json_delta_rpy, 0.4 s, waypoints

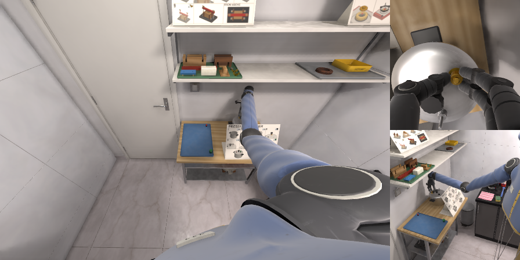R 826 -871 172, 0 0 -100, 71 -71 0, 14, tips 0 -19 176, 15 17 177, -15 17 178. Base. Head -26 44. Camera 131 -46 951, 64 -31 -70, -44 -90 0

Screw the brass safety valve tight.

{"arm": {"position": {"x": 2.4, "y": 0.7, "z": 0.4}, "rotation": {"roll": 0.3, "pitch": -0.2, "yaw": -50.9}, "grip": 0.00, "thumb": {"thumb_x": 0.0, "thumb_y": 6.0, "thumb_z": -1.9}, "index": {"index_x": 0.0, "index_y": -2.5, "index_z": -0.8}, "middle": {"middle_x": 0.0, "middle_y": -3.6, "middle_z": -1.3}}, "base": {"forward": -0.1, "left": 0.0, "turn_left": 0.0}, "head": {"pan": 0.1, "tilt": 0.0}}
